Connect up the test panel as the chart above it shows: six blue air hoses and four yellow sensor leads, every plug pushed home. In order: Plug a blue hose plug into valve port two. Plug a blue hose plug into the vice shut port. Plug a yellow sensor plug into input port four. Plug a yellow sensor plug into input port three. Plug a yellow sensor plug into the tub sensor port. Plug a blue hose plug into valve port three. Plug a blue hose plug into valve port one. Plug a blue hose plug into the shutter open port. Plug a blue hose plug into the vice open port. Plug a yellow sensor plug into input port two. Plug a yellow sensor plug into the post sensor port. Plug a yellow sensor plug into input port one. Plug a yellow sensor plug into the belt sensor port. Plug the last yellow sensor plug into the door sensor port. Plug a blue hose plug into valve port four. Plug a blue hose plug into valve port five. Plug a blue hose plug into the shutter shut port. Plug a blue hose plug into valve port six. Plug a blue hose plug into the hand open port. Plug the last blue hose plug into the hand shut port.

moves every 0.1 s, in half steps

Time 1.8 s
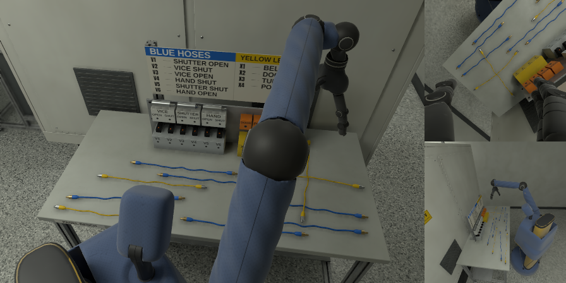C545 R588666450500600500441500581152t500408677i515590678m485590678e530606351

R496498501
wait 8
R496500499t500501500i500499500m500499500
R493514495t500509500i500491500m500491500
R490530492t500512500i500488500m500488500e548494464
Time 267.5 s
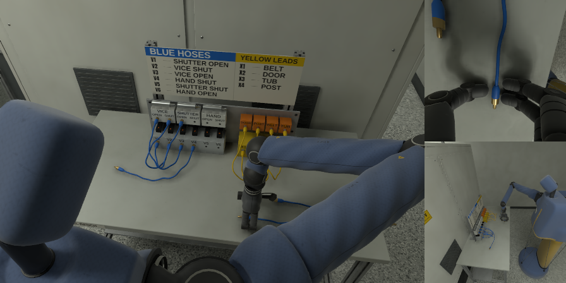C545 R536767416500600500488500401022t500477658i515522660m485521660e619632368

hold
R498500496
hold
Rt500503501i500496501m500496501
Rt500504501
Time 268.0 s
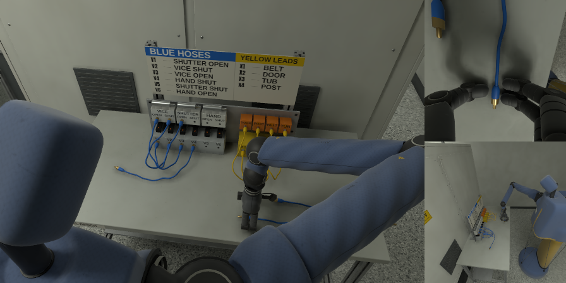C545 R536767416500600500488500401021t500477658i515521660m485521660e619632368

Rt500504500i500496500m500496500
Rt500504500i500495500m500495500
Rt500503500i500495500m500495500
Rt500503500
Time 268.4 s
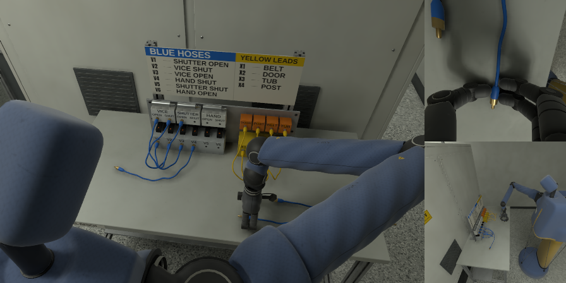C545 R536767416500600500488500401011t500482658i515516660m485516660e619632368

Rt500498500i500495500m500501500
Ri500495500
Ri500495500
Ri500495500
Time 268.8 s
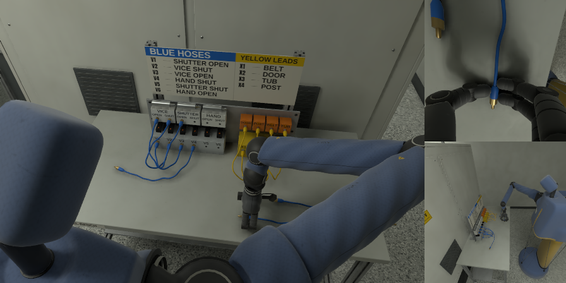C545 R536767416500600500488500401011t500480658i515511660m485516660e619632368

Ri500495500
hold
Rt500504499i500498499m500498499
Rt500511495i500493496m500492497
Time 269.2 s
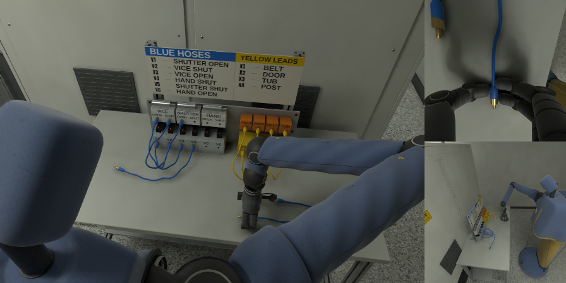C545 R536767416500600500488500401010t500480658i515509660m485516660e619632368

Rt500518490i500488492m500486493
Rt500519489i500485491m500485492
hold
hold
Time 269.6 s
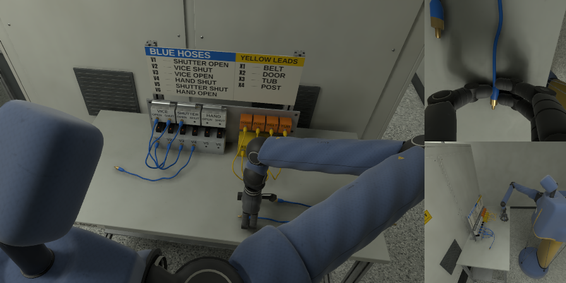C545 R536767416500600500488500401005t500484657i515509659m485514659e619632368

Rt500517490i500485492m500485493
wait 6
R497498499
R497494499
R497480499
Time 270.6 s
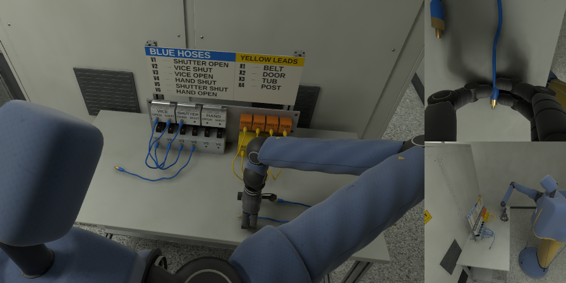C545 R536767416500600500488500401005t500484657i515509660m485514659e619632368

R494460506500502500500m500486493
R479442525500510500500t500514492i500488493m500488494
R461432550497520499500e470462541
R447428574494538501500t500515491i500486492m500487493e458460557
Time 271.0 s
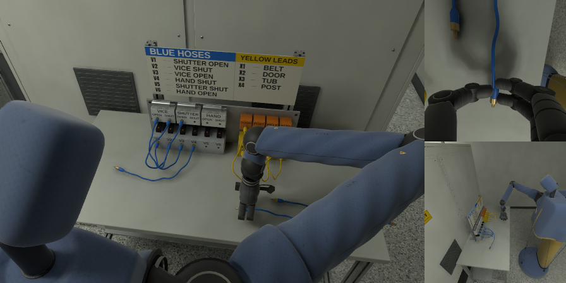C545 R533756421499600500481499402004t500485657i515508660m485513659e617626371

R440432582490554503500t500517490i500485491m500486493e452468562
R440440587489564506500t500518489i500484490m500485492e455478556
R438448588492570507500
R438470588493572508500t500518489i500484490m500484492
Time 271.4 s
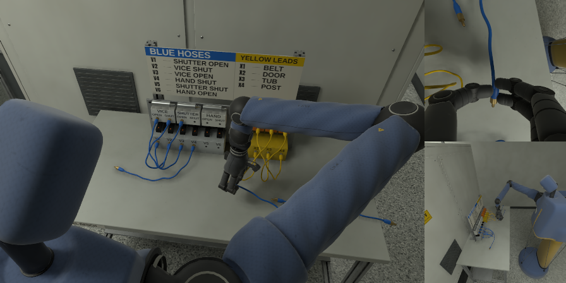C545 R521744440494600494440492420003t500485658i515508660m485514659e606621384

R437484589494574510500
R436502592495576512500e463534545
R434514593497576511500e467536540
R435520590499574512500
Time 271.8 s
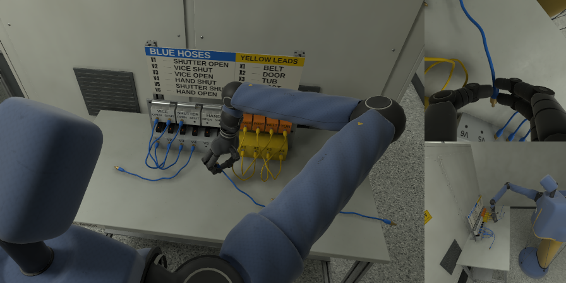C545 R507744460484599495408483464003t500485658i515507660m485513660e598626395

R438522586501568511500
R442520582503558510500
R450526572504546507500
R465536558505528504500
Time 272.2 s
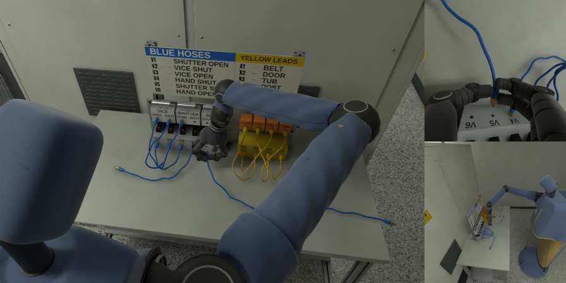C545 R495749478477597503403477506003t500485658i515507660m485513660e590636403

R482542542e476530522
R495536532504502500500
R501524527
R501512515
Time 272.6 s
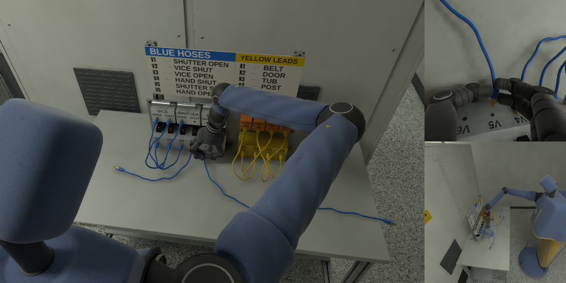C545 R493757486476597505404476511003t500485658i515507660m485513660e585640407

R500502504t500516491i500486492m500486493
Rt500513492i500488493m500488494
hold
Rt500514492
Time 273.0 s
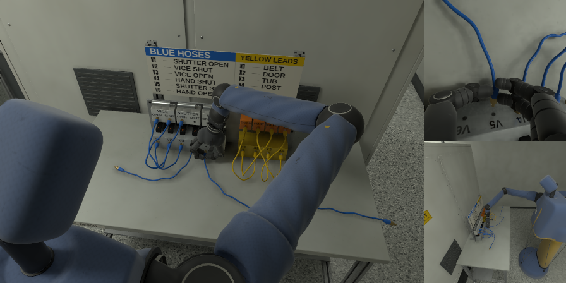C545 R493758487476597506404476510003t500485658i515508661m485513660e585641407

hold
hold
hold
hold
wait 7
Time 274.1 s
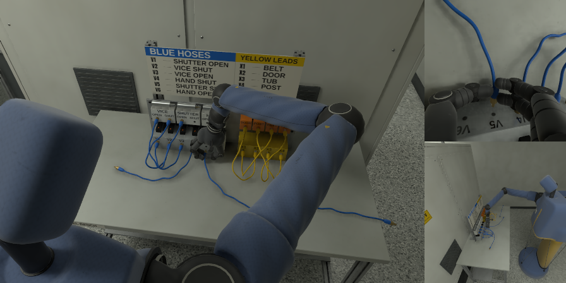C545 R493758487476597506403476510003t500485658i515508661m485513660e585641407

hold
hold
hold
hold
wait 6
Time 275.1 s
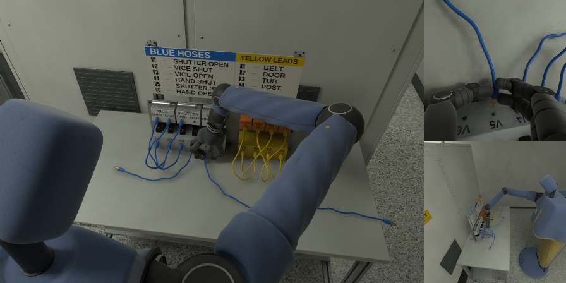C545 R493758487476597506403476510003t500485658i515508661m485513660e585641407

R497492506508502498500
R497490515515502499500
R499490514511502499500
R499496510
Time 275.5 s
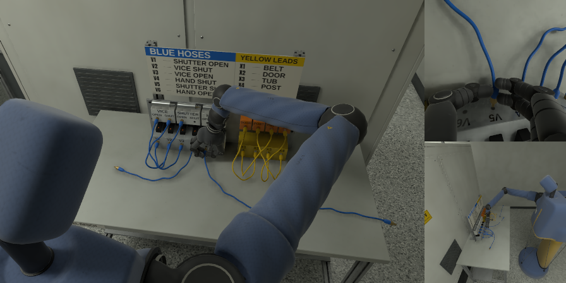C545 R493757490477597513403476510003t500485658i515508661m485513660e586641406

R496496509
R498498508
R500496509
R499496507t500515491i500486492m500487494
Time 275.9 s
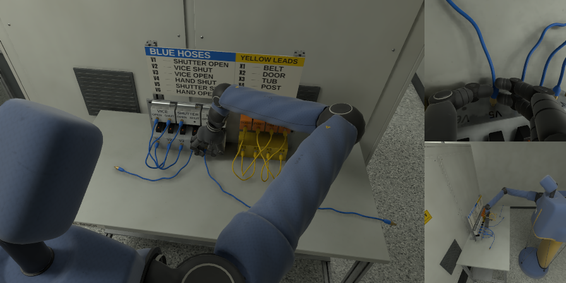C545 R493757491477597512403476510004t500485658i515508661m485513660e585641406

R498496505t500517490i500485491m500486493
Rt500518489i500483490m500484492
Rt500519488i500483489m500484491
hold
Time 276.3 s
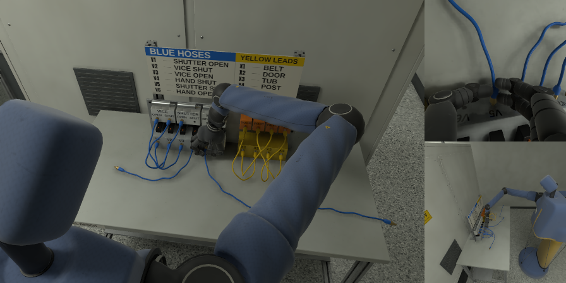C545 R493757492477597513403476510003t500485658i515508661m485513660e585641407

Ri500483489
hold
hold
hold
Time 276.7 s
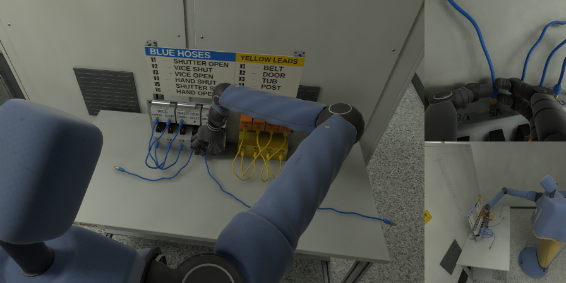C545 R493757492477597513403476510003t500485658i515507661m485513660e585641407

hold
R498498505
R499498512
R500496516
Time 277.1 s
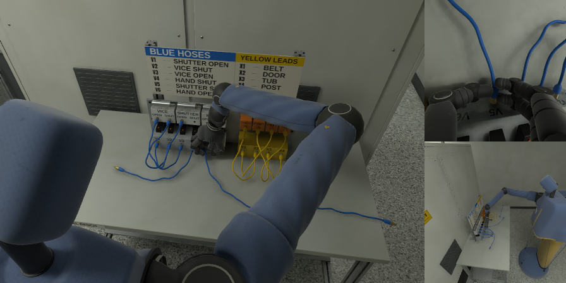C545 R493757493477597513403476510003t500485658i515508661m485513660e585641407

R500496521
R501496522
R502498520
R501496518
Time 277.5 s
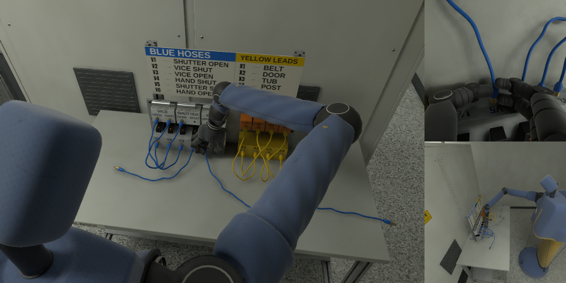C545 R494757494477597512403476510003t500485658i515508661m485513660e584641408

hold
hold
hold
hold
hold
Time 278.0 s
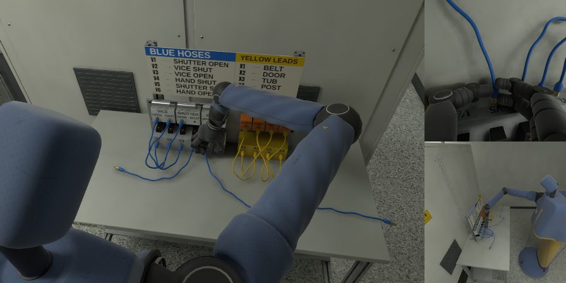C545 R494757494477597513403476510003t500485658i515508661m485513660e584641408

R499496510
R497496504e499494503
R497496499
R497496495
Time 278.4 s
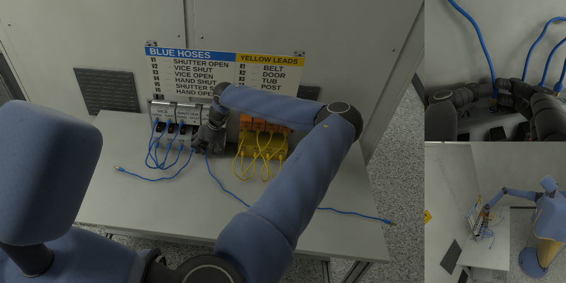C545 R494757494477597513403476510003t500485658i515507661m485513660e584640407

R497496495500500500500
hold
hold
hold
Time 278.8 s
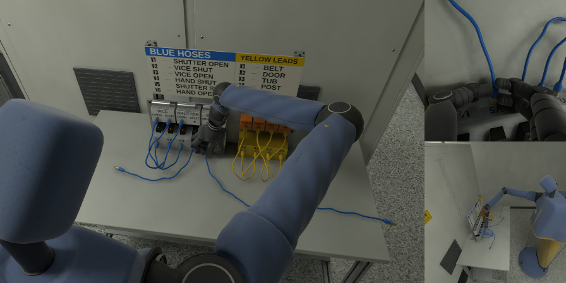C545 R494757494477596513403476510003t500485658i515507661m485513660e584640407

Rt500517489i500485490m500485492
Rt500508495i500497495m500494496
R496496497t500496500i500509498m500505499
Rt500492501i500513499m500508500
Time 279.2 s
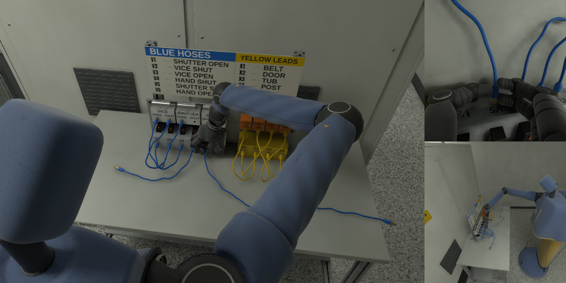C545 R493757494477597513403476510009t500483658i515513661m485515659e584640407

Rt500491501i500512498m500509500
Rm500506501
Rt500498500i500503500
hold
Rm500499500
